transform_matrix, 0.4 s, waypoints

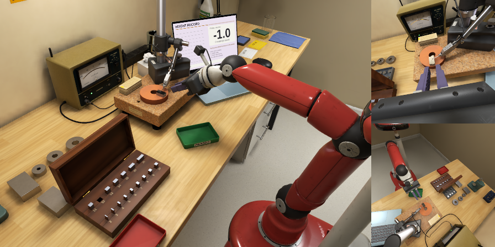R 537 19 920, 82 1 -57, 2 -100 0, 15. Camera 125 685 1411, 37 -67 -64, -85 -52 6
matrix: 0.573 0.019 0.819 0.537 0.013 -1.000 0.014 0.019 0.819 0.002 -0.573 0.920; gripper: 0.015

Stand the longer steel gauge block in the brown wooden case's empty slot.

matrix: 0.574 0.000 0.819 0.574 0.000 -1.000 0.000 0.020 0.819 0.000 -0.574 0.883
